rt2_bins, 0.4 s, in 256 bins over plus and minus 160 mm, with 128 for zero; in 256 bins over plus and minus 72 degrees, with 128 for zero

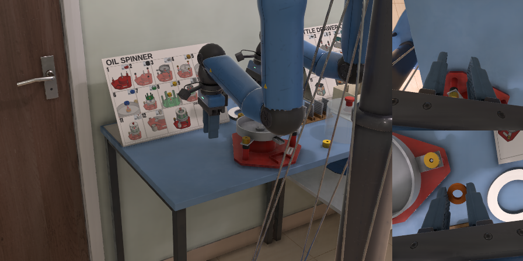R 400 -193 122, 13 25 -96, 91 -42 1, 27. L 323 127 132, 0 0 -100, 86 -51 0, 32. Base. Camera -515 1176 749, 59 -69 -42, -76 -65 -1

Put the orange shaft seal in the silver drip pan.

0 69 182 147 121 131 149 251 128 128 128 128 128 128 169 128 128 128
